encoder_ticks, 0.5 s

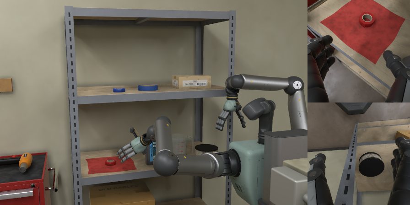R joints 169 3 -106 91 -84 79 80, 303 36 230, 0 0 -100, 0 100 0, 126, tips 0 -75 145, 23 74 147, 0 74 147, -23 74 147. L joints 68 123 -34 133 -74 -6 -127, 380 594 104, 66 43 -61, 55 -83 2, 95, tips 0 57 145, 23 -55 146, 0 -55 146, -23 -55 146. Torso joints 545. Camera -1202 902 623, 95 -27 -15, -27 -96 -1
3973,2078,843,3080,1092,2946,2959,126,0,-75,145,23,74,147,0,74,147,-23,74,147,2817,3447,1659,3558,1203,1977,604,95,0,57,145,23,-55,146,0,-55,146,-23,-55,146,545

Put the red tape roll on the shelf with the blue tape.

3974,2079,845,3082,1092,2946,2959,126,0,-75,145,23,74,147,0,74,147,-23,74,147,2471,3274,1922,3429,1095,1861,709,95,0,58,145,23,-55,146,0,-55,146,-23,-55,146,545
